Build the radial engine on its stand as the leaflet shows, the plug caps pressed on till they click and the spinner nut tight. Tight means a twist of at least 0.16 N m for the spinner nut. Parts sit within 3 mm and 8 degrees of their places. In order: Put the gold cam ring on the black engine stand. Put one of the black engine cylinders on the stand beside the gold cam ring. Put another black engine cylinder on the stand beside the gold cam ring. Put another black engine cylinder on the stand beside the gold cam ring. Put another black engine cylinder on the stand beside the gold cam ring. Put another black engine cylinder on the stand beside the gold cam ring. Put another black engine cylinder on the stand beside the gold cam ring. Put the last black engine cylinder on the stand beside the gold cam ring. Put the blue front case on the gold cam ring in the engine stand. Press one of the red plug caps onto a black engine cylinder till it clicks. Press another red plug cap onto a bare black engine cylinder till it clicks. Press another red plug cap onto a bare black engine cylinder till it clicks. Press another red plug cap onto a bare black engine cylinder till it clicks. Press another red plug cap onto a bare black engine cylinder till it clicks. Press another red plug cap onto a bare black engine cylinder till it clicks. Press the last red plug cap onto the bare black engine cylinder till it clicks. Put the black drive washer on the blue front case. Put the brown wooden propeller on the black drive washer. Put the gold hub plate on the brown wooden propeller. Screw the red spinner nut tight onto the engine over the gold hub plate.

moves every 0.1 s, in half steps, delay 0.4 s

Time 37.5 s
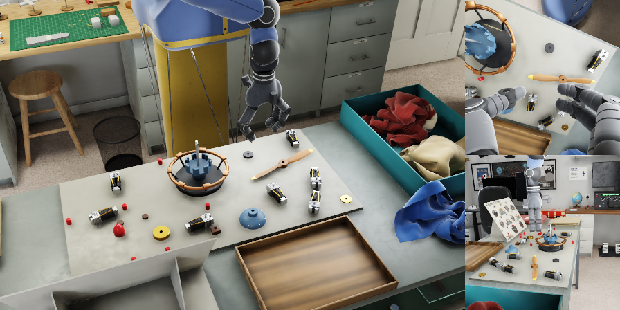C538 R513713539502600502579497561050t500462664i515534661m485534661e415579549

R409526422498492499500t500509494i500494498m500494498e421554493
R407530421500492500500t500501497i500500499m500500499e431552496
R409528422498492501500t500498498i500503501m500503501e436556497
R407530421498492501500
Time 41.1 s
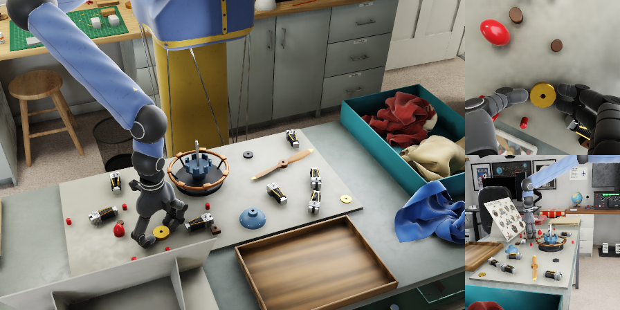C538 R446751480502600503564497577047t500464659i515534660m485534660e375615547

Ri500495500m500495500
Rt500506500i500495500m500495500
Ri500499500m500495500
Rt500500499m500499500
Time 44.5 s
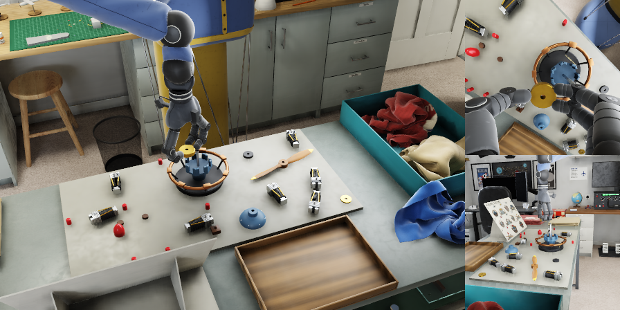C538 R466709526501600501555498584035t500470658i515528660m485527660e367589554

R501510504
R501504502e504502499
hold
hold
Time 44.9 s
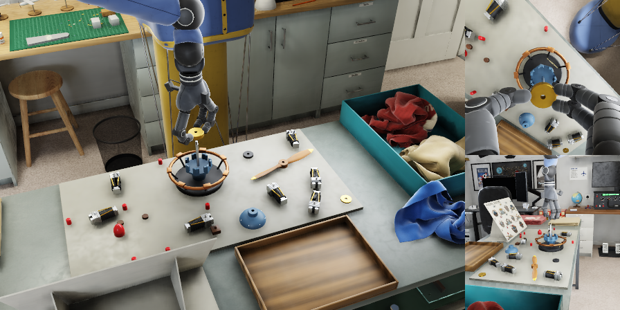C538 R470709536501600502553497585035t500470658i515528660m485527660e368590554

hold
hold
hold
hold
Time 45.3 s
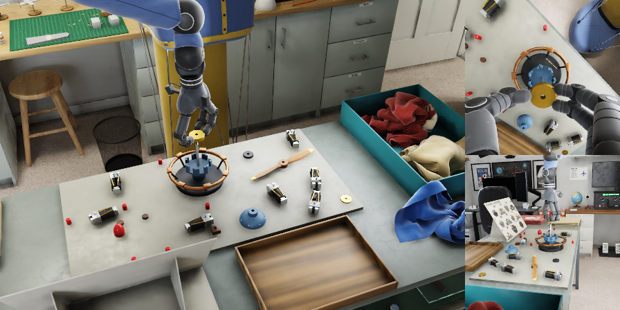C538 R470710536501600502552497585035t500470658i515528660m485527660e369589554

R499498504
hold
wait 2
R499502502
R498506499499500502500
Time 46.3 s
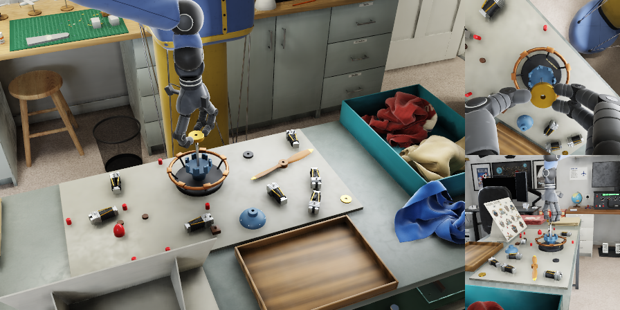C538 R469712536501600502552497585035t500470658i515528660m485527660e369590553

R501504502
R501504502
hold
hold
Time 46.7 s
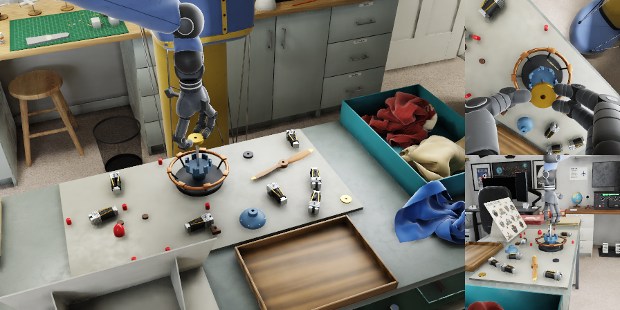C538 R469713536501600502552498585035t500470658i515528660m485527660e369591553

hold
R499518504t500511495i500491497m500491497
R499540504t500515493i500488495m500488495
R497556503i500487495m500487495
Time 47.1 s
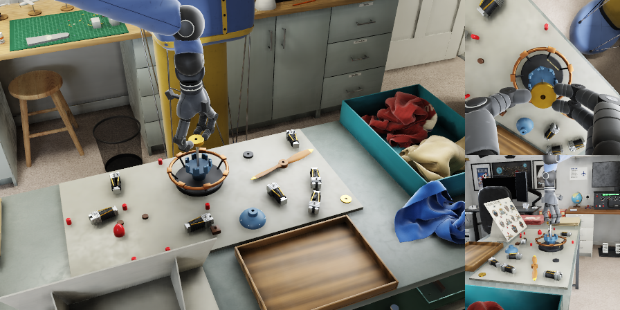C538 R469714536501600502552498585035t500470658i515528660m485527660e369592553

R497562503e503536490
R497552503e508530492
R499536504e502524494
hold
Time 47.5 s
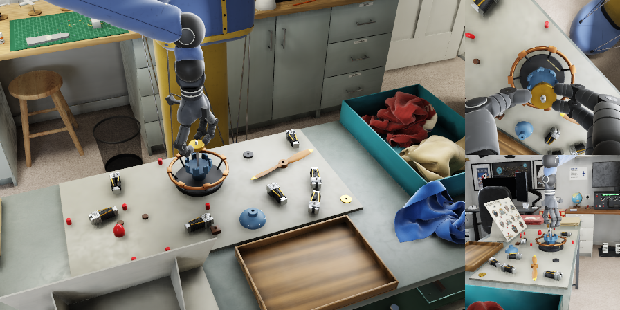C538 R469722536501600503552498585034t500471658i515527660m485527660e370597551

R497502503t500511495i500490496m500490496
Rt500504499i500497499m500496499
R499496504t500499500i500501500m500501500
R499494504t500498500i500502500m500502500
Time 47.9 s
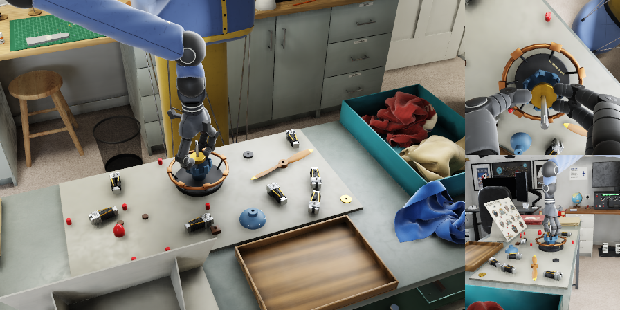C538 R469731536501600503552498585034t500471658i515527660m485527660e372601550

Rt500497500i500503500m500503500
R501494502t500496500i500504500m500504500
Ri500505500m500504500
hold
hold
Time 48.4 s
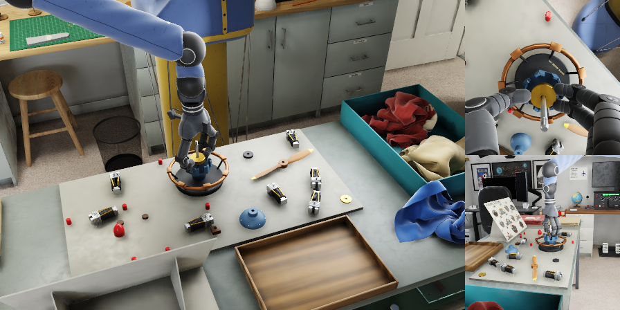C538 R469731536501600502552498585038t500469658i515529660m485530660e371601550

R499486502
R499474502
R501460502
R503454503
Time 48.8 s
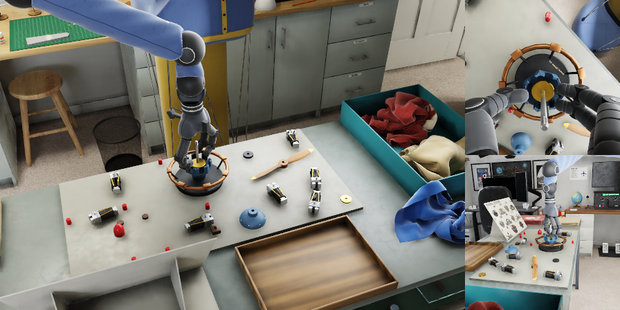C538 R469730536501600502552498585046t500465658i515534660m485533660e371601550

R503462505
R501476504
hold
hold
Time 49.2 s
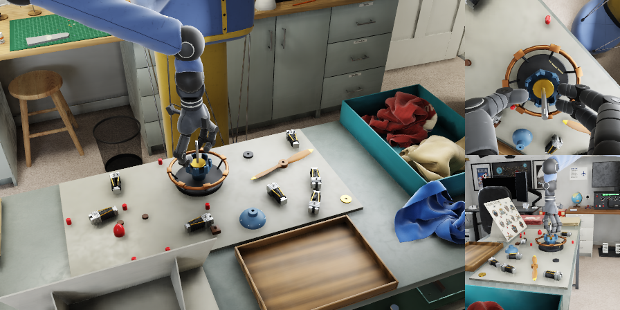C538 R469724536501600502552498585047t500465658i515534660m485534660e370597551

hold
Rt500498503i500502502m500503502
Rt500489512i500514512m500515512
Rt500466520i500534519m500535519
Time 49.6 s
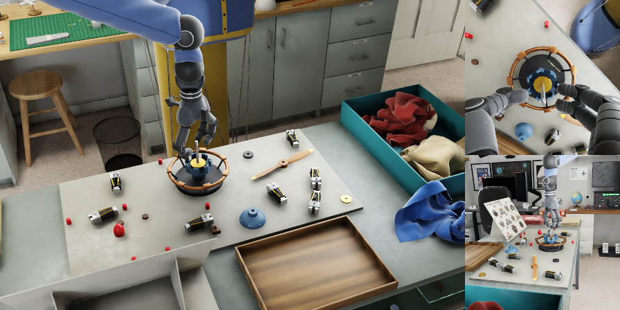C538 R469720536501600502552498585047t500465658i515534660m485534660e369596552

Rt500458516i500542515m500542515
Rt500462506i500535506m500534506
hold
Rt500487497i500511498m500512498
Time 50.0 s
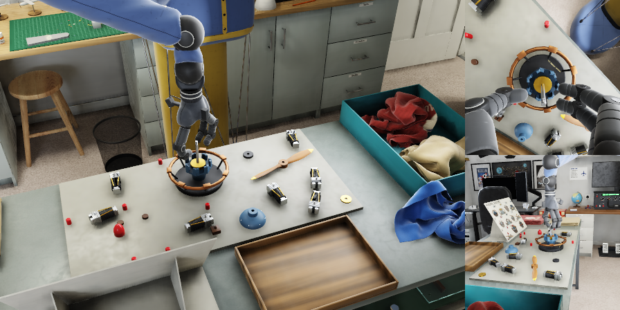C538 R469721536501600502552498585064t500457667i515544669m485544669e369596552

Ri500506499
Rt500496499m500504499
hold
R510494501500502500500
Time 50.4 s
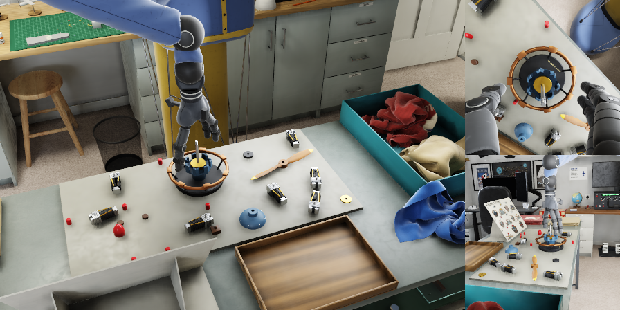C538 R469721536501600502552498585150t500413678i515586679m485585679e369596552

R525490500500508500500e520494495
R552490500500516500500t500509500i500491500m500491500e545496487
R585496498500528500500t500512500i500488500m500488500e579506478
R607506496499536502500t500511500i500489500m500489500e597516472
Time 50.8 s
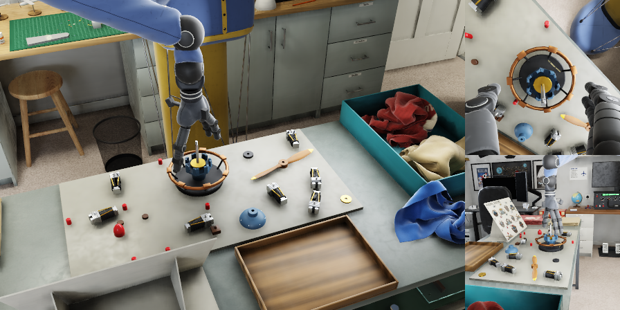C538 R469720536501600502553498585152t500408677i515591678m485590678e370596551

R614512493499538502500t500509499i500490499m500489499e602522474
R616512492498540499500t500507500i500489500m500489500e605526479
R616514492498540499500t500506500i500489500m500489500e606528483
R618514494498540499500t500506500i500489500m500488500e609530488
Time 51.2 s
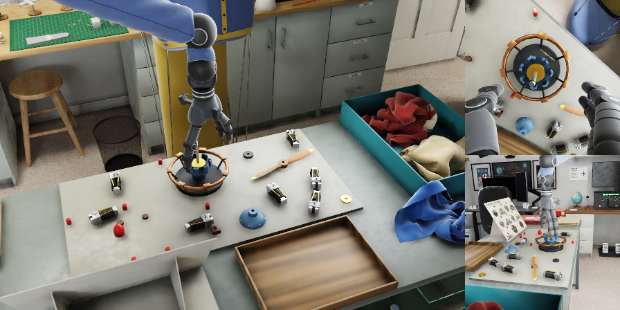C538 R483720536501600503566497575140t500418677i515580679m485580678e387596547

R618512494498540499500t500507500i500489500m500488500e607530494
R617514496498540499500t500508500i500489500m500488500e610520501
R616514494498540499500t500508500i500488500m500488500e618504509
R614516493496538499500t500509500i500488500m500488500e617512513
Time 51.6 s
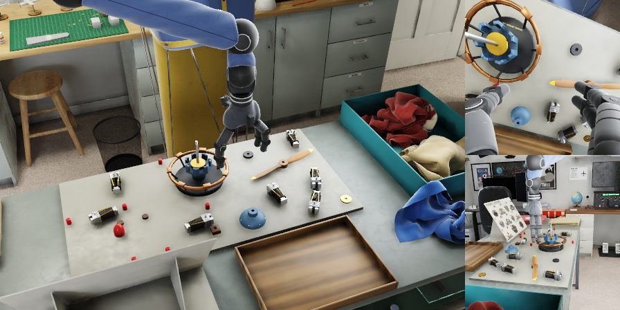C538 R508723533501600502586498552117t500427677i515567678m485567678e411601543

R614518493496538499500t500509500i500488500m500488500e610530515
R601520494498534499500t500509500i500488500m500488500e597540516
R585518494499528498500t500509500i500488500m500489500e585538517
R559516495499520498500t500509500i500495500m500495500
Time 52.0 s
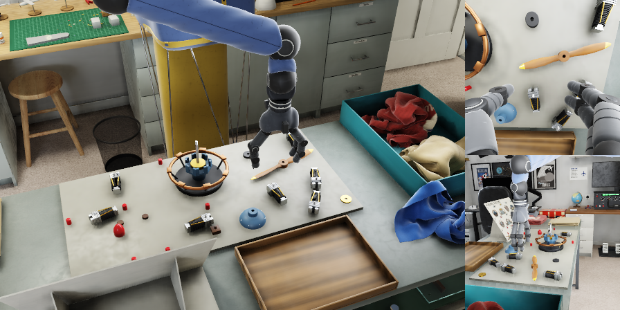C538 R534727532500600502597499523093t500437677i515553678m485551678e438603545

R533514501496512499500t500511500i500495500m500496500
R512510501496506499500t500512500m500498500
R503508503t500501500i500498500
Rt500506499i500493499m500494499
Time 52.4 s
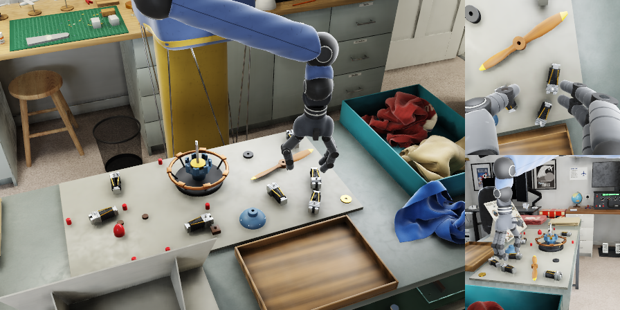C538 R555732530500600502600500499068t500448677i515539678m485538678e456610549

R501500502i500499500m500499500
Rt500507499i500496499m500497499
Rt500503500i500503500m500503500
hold
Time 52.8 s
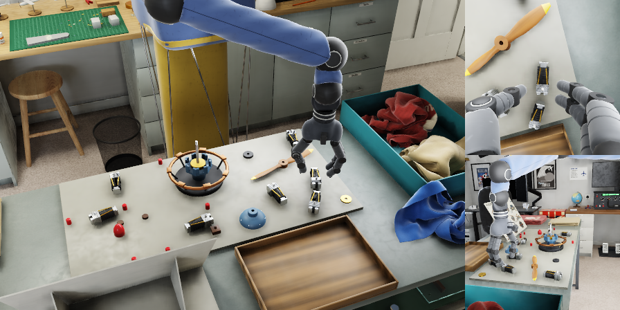C538 R558735530501600500600499495056t500457677i515536678m485536678e458612549

hold
R501508502500498500500i500501500
R501522502
R501534504500498500500
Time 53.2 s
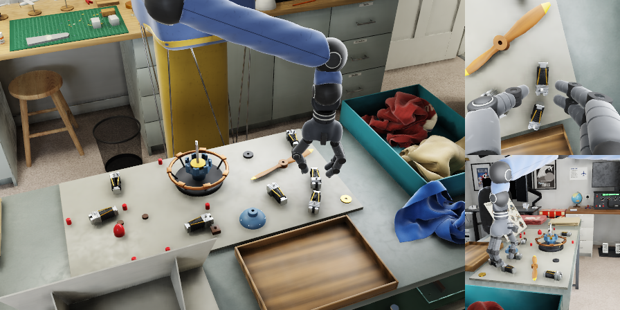C538 R558735530501600500600499495049t500463676i515534678m485535678e458612549

R501540504
R499532504
R499520504t500504500i500496500m500497500
R499508502t500512500i500488500m500489500
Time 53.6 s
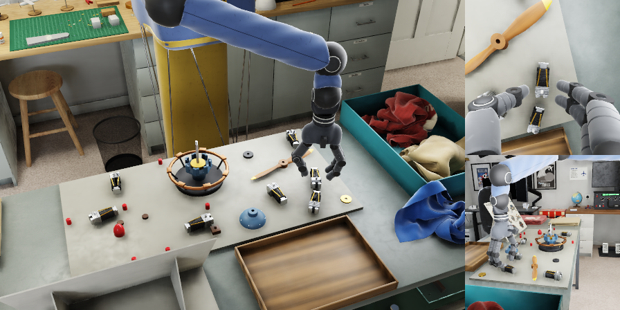C538 R558739530501600500600499496050t500463676i515535678m485536678e458615549

hold
R499500502t500512500i500488500m500489500
Rt500505500i500495500m500490500
R501498502t500500499i500499500m500501500
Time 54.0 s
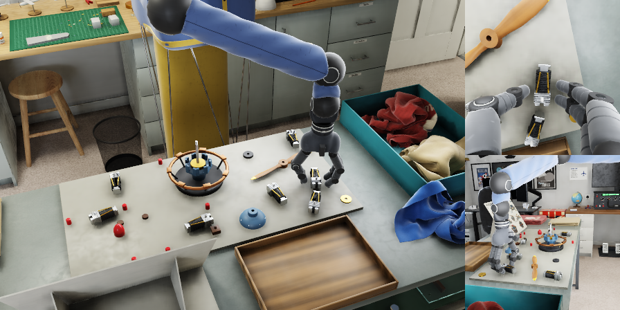C538 R558745531501600501600499497041t500468676i515531678m485532678e459619549

Rt500509496i500493497m500494497
Rt500519492i500486495m500488495
Rt500525490i500482493m500482494
hold
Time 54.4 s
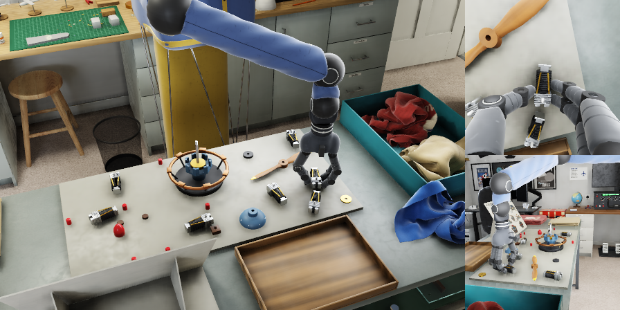C538 R558745530501600500600499497027t500475677i515524679m485524679e459619549

R501492502i500481493m500482494
R497486503e502490501
R481468501500502500500
R459452497500506500500
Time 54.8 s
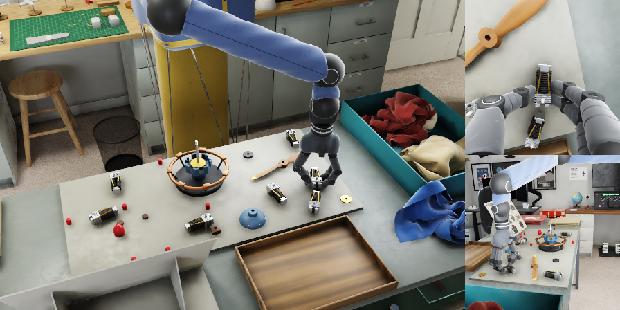C538 R558745530501600500600499497023t500478676i515523678m485524677e459619549

R422450496500512500500
R390450493500516500500e394472478
R376458491499518502500e385474481
R375464489499518502500e381478487
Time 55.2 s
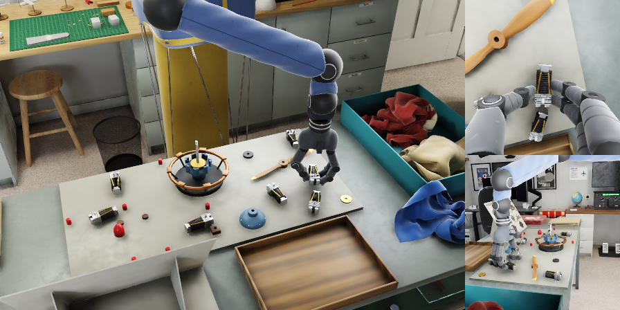C538 R553740530501600500600499495023t500478676i515523678m485524677e453615547

R375466489499520502500e386466494
R375470489501520502500e394450502
R375470487501520502500e393458506
R373472486499520502500e388478509
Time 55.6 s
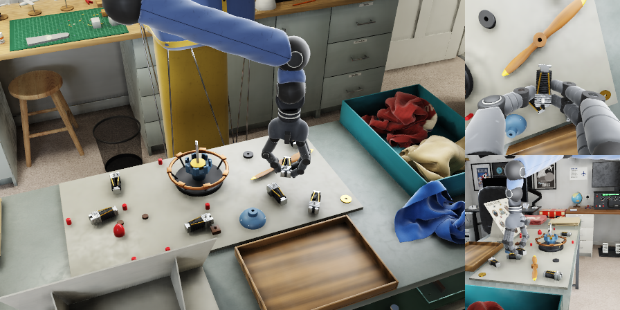C538 R528731528502600498598498482023t500478676i515523678m485524677e427608543

R373474486499518502500e382486514
R375472489499518502500e385490519
R376474491501520502500e388492524
R378480492501518502500e391498527
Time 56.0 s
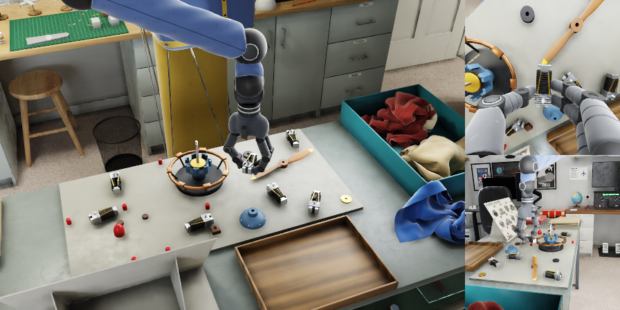C538 R500725524501600497594498467023t500478676i515523678m485524677e401599544

R392492492499516502500e408506525
R413506493499514502500e430512521
R449516497499508502500
R482520499
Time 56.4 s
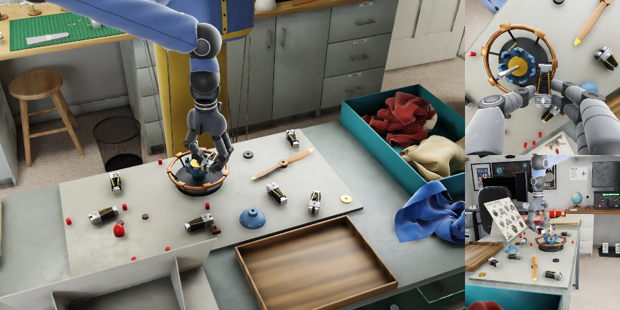C538 R472720522500600497589498454023t500478676i515523678m485524677e375597550

R499514502
R501506502
hold
hold
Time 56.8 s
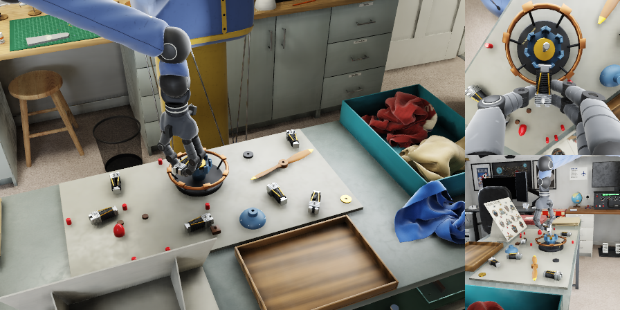C538 R459723520500600497586498448023t500478676i515523678m485524677e364599553

hold
hold
hold
hold
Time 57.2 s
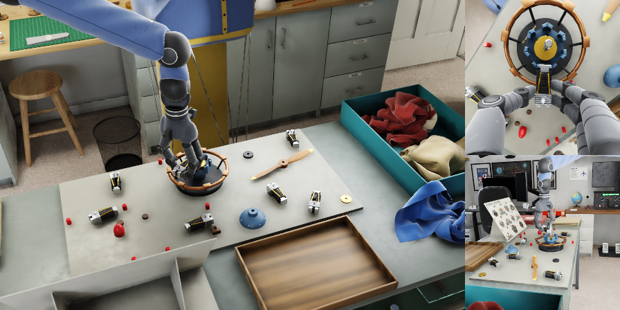C538 R459725520499600497586499448023t500478676i515523678m485524677e364600553

hold
R503496503
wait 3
R499504502500502500500
R499510502
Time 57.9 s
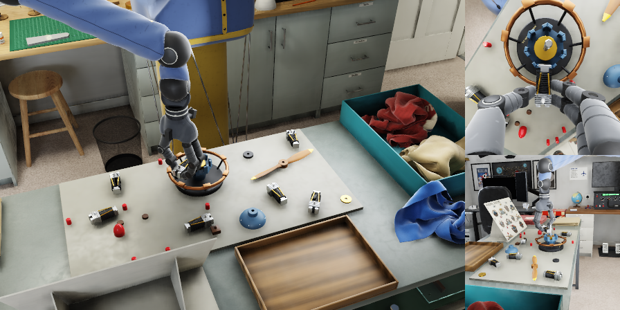C538 R459725520499600497586499448023t500478676i515523678m485524677e365600552

R501508502500502500500
R501504504
R501504504
R501502504
